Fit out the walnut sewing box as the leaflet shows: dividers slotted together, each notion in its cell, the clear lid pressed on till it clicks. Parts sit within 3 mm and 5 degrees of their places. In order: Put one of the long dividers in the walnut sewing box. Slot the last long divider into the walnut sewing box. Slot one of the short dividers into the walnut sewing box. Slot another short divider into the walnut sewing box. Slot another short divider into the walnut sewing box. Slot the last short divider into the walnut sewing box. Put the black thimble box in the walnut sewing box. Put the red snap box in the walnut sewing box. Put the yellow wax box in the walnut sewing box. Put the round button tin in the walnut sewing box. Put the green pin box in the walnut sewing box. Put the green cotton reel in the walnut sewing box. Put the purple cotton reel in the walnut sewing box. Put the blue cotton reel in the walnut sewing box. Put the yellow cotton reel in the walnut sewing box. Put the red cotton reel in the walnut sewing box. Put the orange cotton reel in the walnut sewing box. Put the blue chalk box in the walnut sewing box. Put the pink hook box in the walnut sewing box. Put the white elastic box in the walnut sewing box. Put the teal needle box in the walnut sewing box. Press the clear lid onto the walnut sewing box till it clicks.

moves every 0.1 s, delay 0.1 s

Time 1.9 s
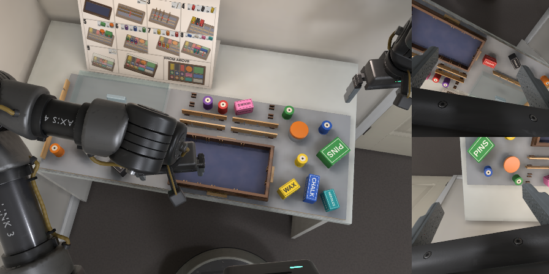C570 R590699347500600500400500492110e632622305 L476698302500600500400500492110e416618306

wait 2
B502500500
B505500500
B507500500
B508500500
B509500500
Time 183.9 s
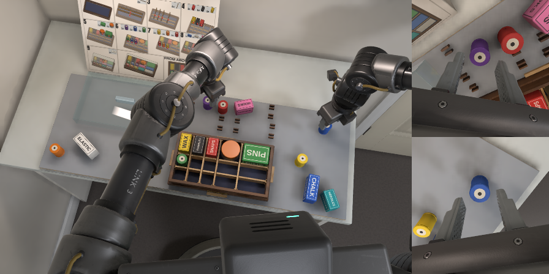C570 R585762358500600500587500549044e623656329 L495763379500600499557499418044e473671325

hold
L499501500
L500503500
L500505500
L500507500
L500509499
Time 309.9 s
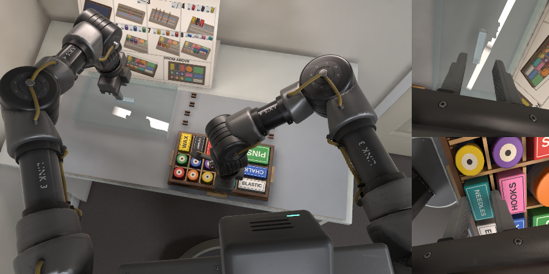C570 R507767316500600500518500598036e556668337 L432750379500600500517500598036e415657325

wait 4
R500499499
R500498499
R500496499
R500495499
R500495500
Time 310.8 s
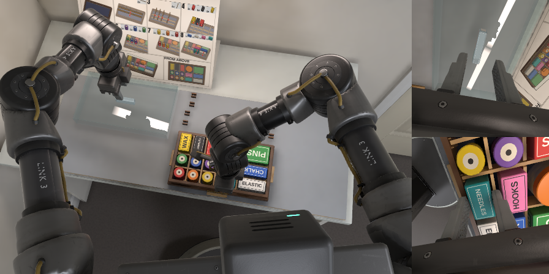C570 R507766315500600500517500598033e556667337 L432750379500600500517500598036e415657325

R500494500
R500493500
R500493499
R500494499
R500496500
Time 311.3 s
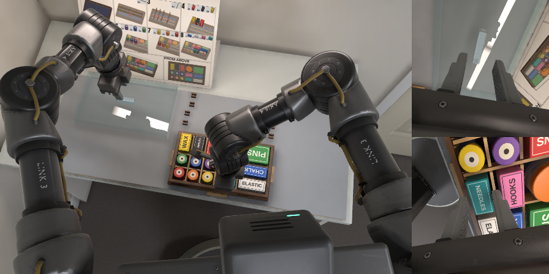C570 R507763315500600500518500598033e556665338 L432750379500600500517500598036e415657325

hold
hold
hold
R502500504500500500505
R504500508500500500507
R507500515
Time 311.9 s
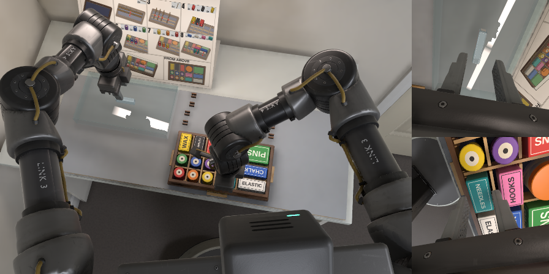C570 R507762316500600500518500598033e556664338 L432750379500600500517500598036e415657325

R510499521500500500509 L500500500
R511499524
R511500524500500500505
R511500524
R511500524501500500503
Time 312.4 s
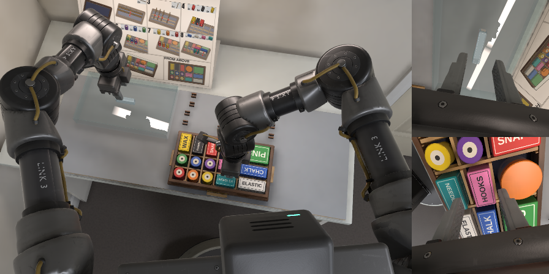C570 R512762326500600499518500598049e563662339 L432750379500600500517500598036e415657325

R510501523
R509502520
R507503514
R505504509
R503504505
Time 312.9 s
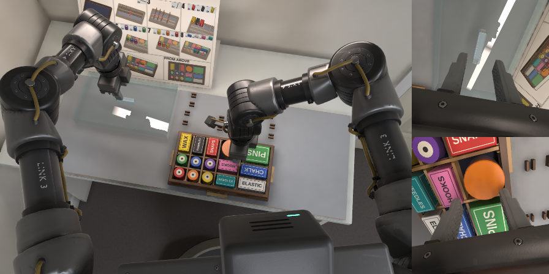C570 R517763337500600500518500598052e568661340 L432750379500600500517500598036e415657325

R502503503
R500502502
hold
hold
hold
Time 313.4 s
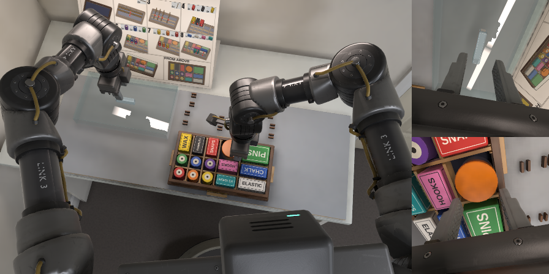C570 R518764339500600500518500598052e569662340 L432750379500600500517500598036e415657325

R500501500
R500502500
R500503500
R500504499
R500505499
R500505500
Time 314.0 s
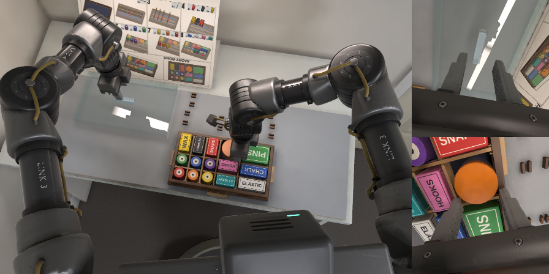C570 R518766339500600500518500598052e569663340 L432750379500600500517500598036e415657325

R500504500
Re498498500
R500501500
hold
hold
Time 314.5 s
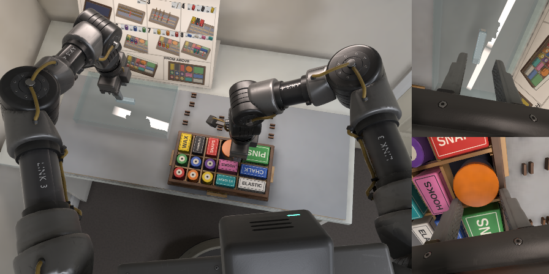C570 R518767339500600500517500598052e568663340 L432750379500600500517500598036e415657325

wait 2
R500500499
R500500498
hold
R500500498
R500500498
hold
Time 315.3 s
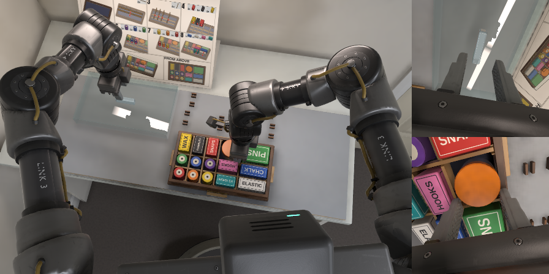C570 R518768338500600500518500598052e568664340 L432750379500600500517500598036e415657325

R500499498
hold
hold
R500500500
hold
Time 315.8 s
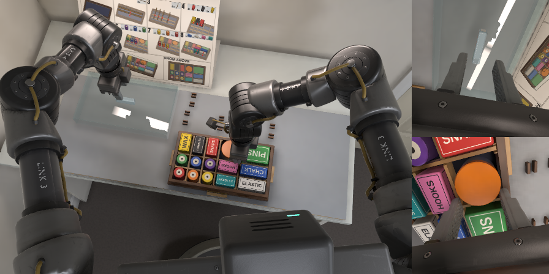C570 R518767337500600500518500598052e568664340 L432750379500600500517500598036e415657325

hold
R500500500
R500499501
R500498501
R501496501
R501495500
R500494499
R500493499
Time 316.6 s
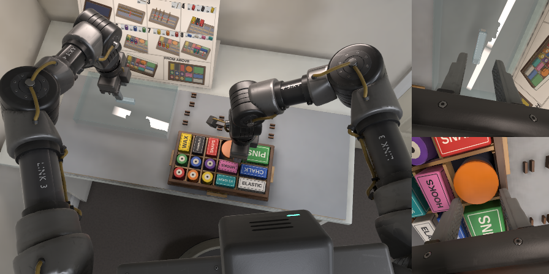C570 R518766338500600500518500598052e568663340 L432750379500600500517500598036e415657325

R500491500
R500491501
R500492501
R500495500
hold
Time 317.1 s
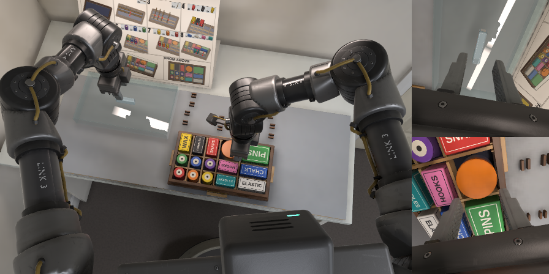C570 R518762338500600500518500598052e569660340 L432750379500600500517500598036e415657325

hold
hold
R503499500500502500504
R507498501500504500503
R512497503500508500500
R517495504500512500500
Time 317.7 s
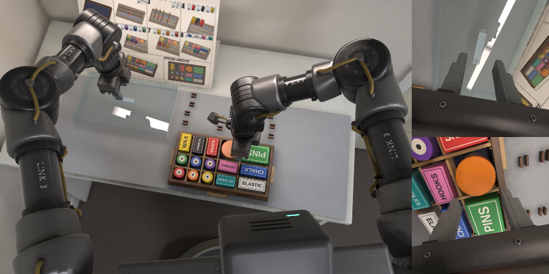C570 R519761338500600500520500598056e570659340 L432750379500600500517500598036e415657325

R522494505500515500500
R526493506500518500505
R527493506500519500500
R526493506500519500506
R524496505499518500500
